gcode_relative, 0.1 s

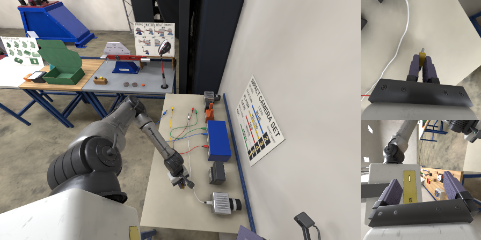R 307 -10 1275, -60 78 -19, 34 4 -94, 94. L 255 230 887, 7 -40 -91, -98 -18 1, 13. Base. Head 69 52. Camera 187 70 1664, 22 58 -78, 93 -36 0

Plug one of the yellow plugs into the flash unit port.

T2 G91 G1 X9.0 Y0.6 Z0.4 A0.1 B0.1 C4.1 S0.0
